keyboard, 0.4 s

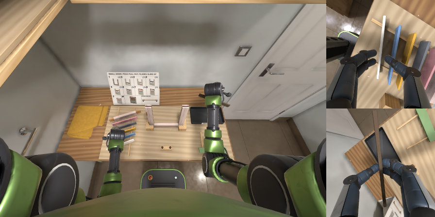R 336 725 479, 26 96 7, -44 19 -88, 2, tips 0 -10 144, 12 9 146, -12 9 145. L -316 924 259, -16 98 -14, -39 7 92, 17, tips 0 17 145, 12 -17 146, -12 -17 147. Base. Head 0 60. Camera 1042, 0 87 49, 100 0 0

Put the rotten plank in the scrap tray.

R> d16 f101 w15 i5 q5 l2 x2 thumb 0 -1 0 L> x1
